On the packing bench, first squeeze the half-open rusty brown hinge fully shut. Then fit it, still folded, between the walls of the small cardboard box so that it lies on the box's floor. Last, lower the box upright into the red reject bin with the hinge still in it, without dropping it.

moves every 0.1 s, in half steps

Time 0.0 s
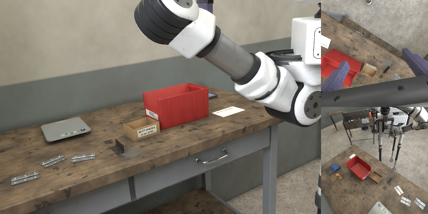C517 R533510459500600500472500404110e504496387

hold
R496502500500498500500
R490504498500496500500
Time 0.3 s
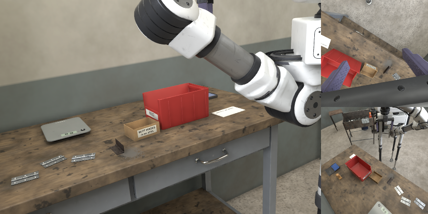C517 R533511459500600500473500404110e504496386

R482506500498492498500
R476506502498490498495
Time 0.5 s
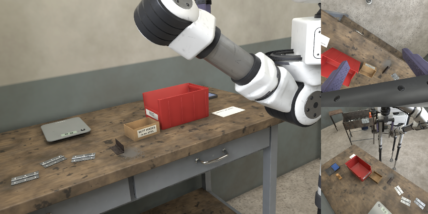C517 R532511459501600500475500403110e504497386

R470510506498486498500
R464516506498482498497
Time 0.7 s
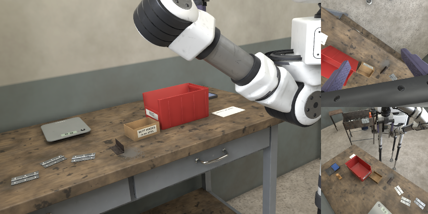C517 R529512460501600499479500402105e504497386

R456520506498478496500
R448520506498476496495
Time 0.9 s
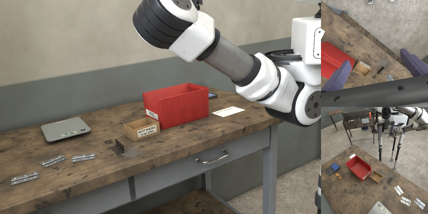C517 R525514460503600498487499401102e503498385

R442524506496474496500e500506488
R438528508496470496496
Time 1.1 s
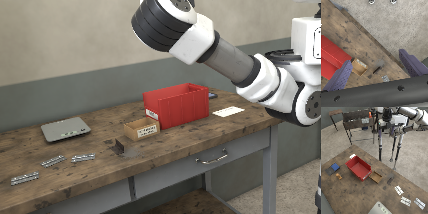C517 R519516461505600498496498400097e503499384

R436532509496468496500
R436532509496466494496
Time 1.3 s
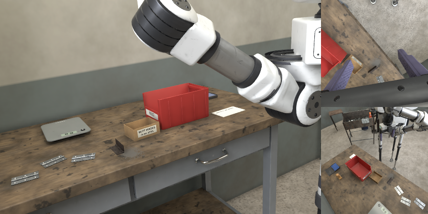C517 R513519462507600497507496400093e503500383

R434532507496466494500
R434534509496466496496
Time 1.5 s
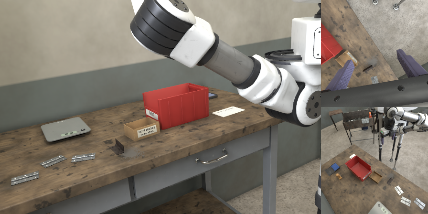C517 R506523463510599496519494402089e502501383

R434536509496468496500
R438536510496468496496
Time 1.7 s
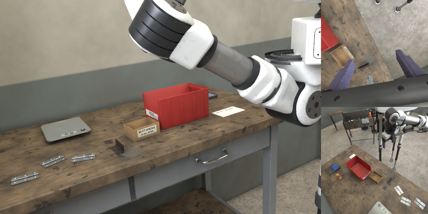C517 R500526464512599496530492405085e501502383

R440538508496468496500e494506504
R444538506496466496495
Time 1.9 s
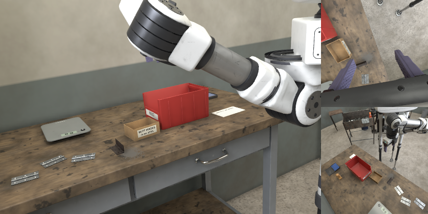C517 R493530465514599495540490409081e500503384

R444540504496466496500
R446542506496468496496
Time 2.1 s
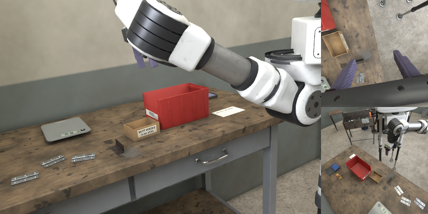C517 R488534465516599496551488415076e499504385

R446546508496468496500
R448548508496466496496
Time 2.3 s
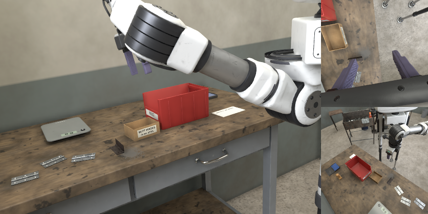C517 R483538466518598496559486421072e498506386

R450546506496466494500
R454544506498468494496
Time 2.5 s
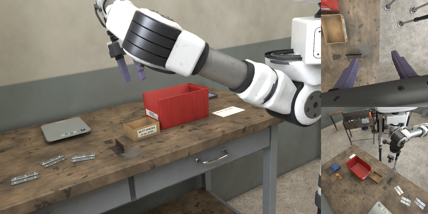C517 R477543467521598497568483429068e496508387

R456544504498468496500
R456544502496466496496
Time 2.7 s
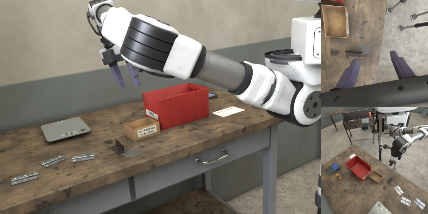C517 R473548467523597498575481437064e495510388

R458544504496466496500
R462544506496468496495
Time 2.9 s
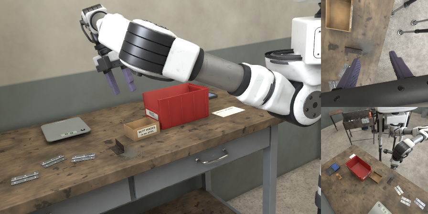C517 R470551468524597499581479445060e494512389

R464542506496468496500
R464542506496468494496
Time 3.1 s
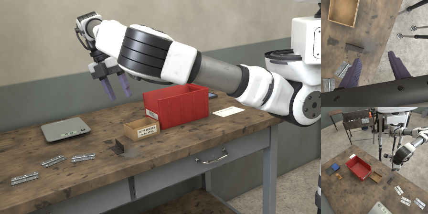C517 R466555468526597501586477454055e493514390

R464542506496466494500
R468542506496466496496
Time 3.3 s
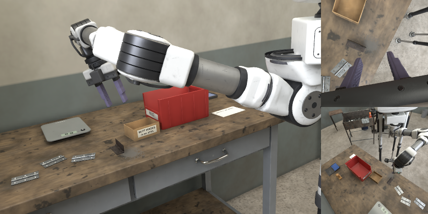C517 R461561469529596503591474467051e491516391

R474542506496466496500
R478544506496468494496e494512508
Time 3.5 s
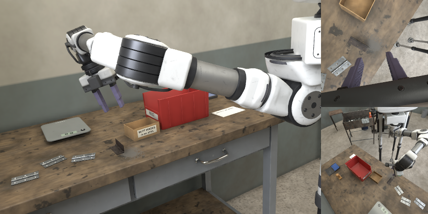C517 R459565470529595505594472479047e490518392

R478544510496468494500e494514508
R480542510496468496497
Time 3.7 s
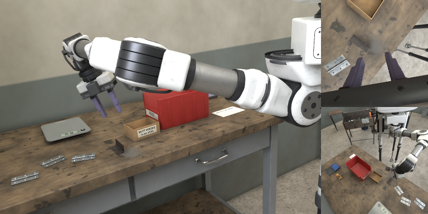C517 R457568470531595506595470487043e490519393

R482540510496466496500
R482540506496466496500
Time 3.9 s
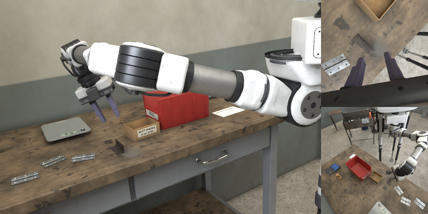C517 R454573472532594509595468502040e489521394

R486540506496468494500
R490540506496468494500
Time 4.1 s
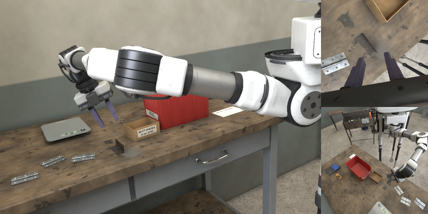C517 R453577472532594511593466513040e488523394

R496538508496468496500
R498532508496470496500
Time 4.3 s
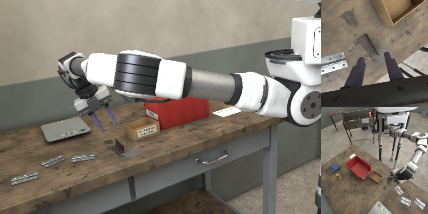C517 R452582473533594513591465524040e488525393

R502526506496474496500
R504522504498478496500
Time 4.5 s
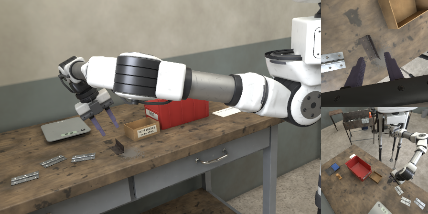C517 R452584474533593515588464531040e488526393

R506520504498482498500
R506516502498484498500
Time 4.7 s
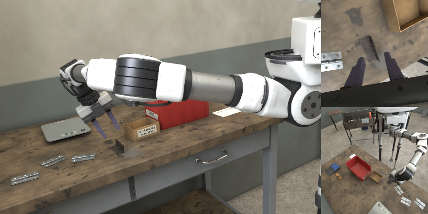C517 R453586474533593516585463538040e488526392

R504512502498488498500
R502508500500492498500
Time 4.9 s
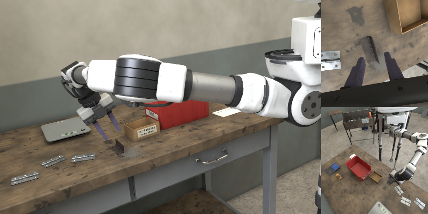C517 R453587475532593517583463542040e488526392

R502506500500494500500
hold
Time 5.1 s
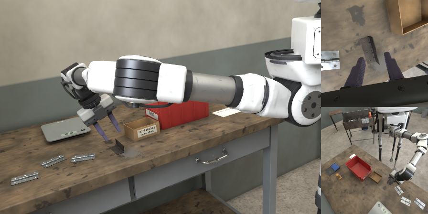C517 R453588475532593518581463545040e488527391

hold
hold
R498502500
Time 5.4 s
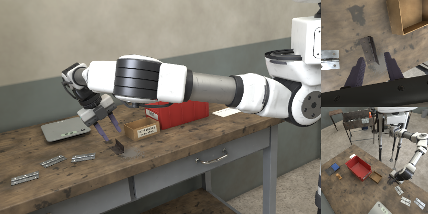C517 R453588475532593518581463545040e488526391

R498504500
R500508500
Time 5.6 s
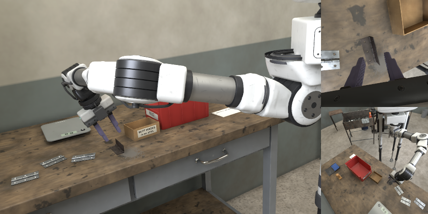C517 R453589475532593518581463545040e488527391

R502510500
R502514500
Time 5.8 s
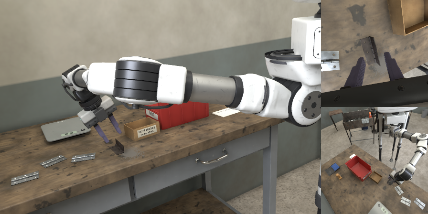C517 R453590475532593518581463545040e488527391

R502516502500500500496
R504516502
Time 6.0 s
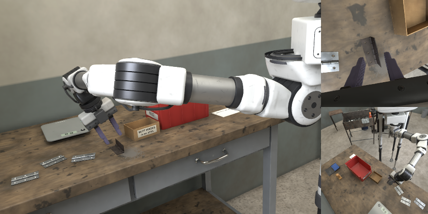C517 R454592475532593518581463545040e488528391

R506516504
R504518504
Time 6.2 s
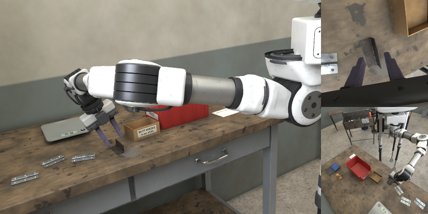C517 R454593475532593518581463545037e487529391

R504518504
R504518502500500500496
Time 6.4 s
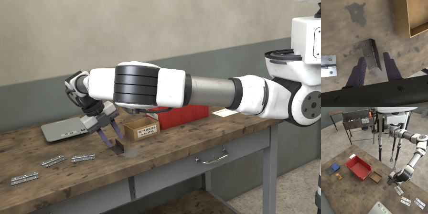C517 R454595475532593518581463545036e487529391

R506518500
R506516500
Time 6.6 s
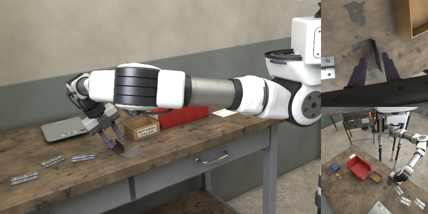C517 R455597475532593518581463545032e487530391

R504514502
R502510502
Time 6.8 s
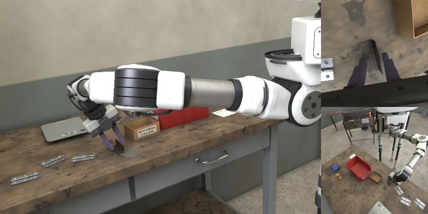C517 R455598476532593518581463545032e487531390

R502508500
R502506500
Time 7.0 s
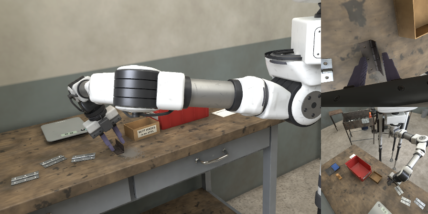C517 R456599476532593518581463545032e487531390

hold
hold
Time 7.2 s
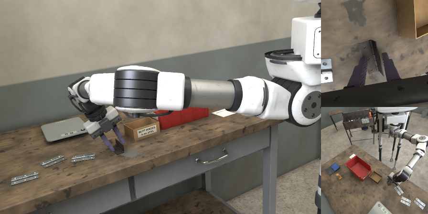C517 R456599476532593518581463545032e487531390

hold
R500500500500500498496
R498502500
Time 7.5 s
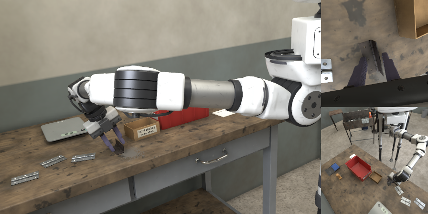C517 R456599476533593518581463545032e487532390

R498502500502502498500
R500502500502502498500
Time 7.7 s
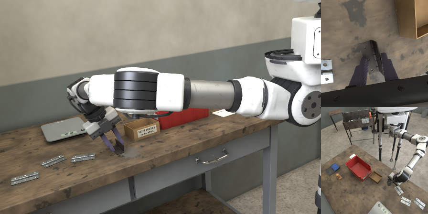C517 R456600476533593518581462545028e487532391

R500500498502500496497
R498500500502500496500
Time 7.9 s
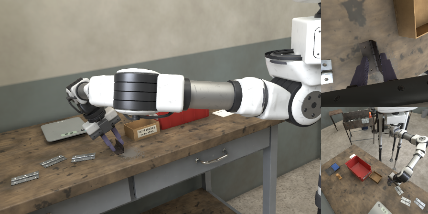C517 R456599475535592519580460544025e486533391

R496502500504500494500
R498502500504500494497
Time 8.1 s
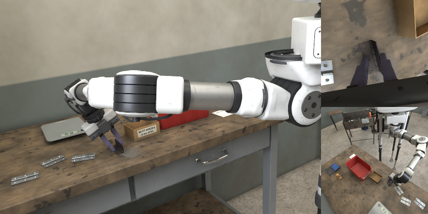C517 R455599476536591520580459544025e486534391

R498502500504500494500
R500502500502500494500
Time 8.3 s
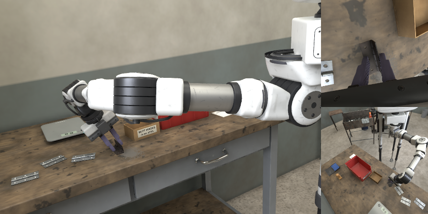C517 R455599476538590522579456543022e486535391

R498502500504500492500
R500502498504500492500
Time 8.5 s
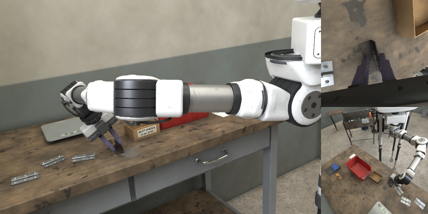C517 R455599475541588523577453542021e486536391

hold
hold
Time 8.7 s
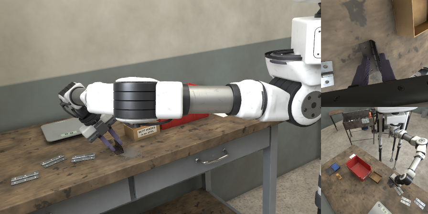C517 R455599475542588523577452542022e486537391

hold
R498504498500500498496
R498504498502500496500
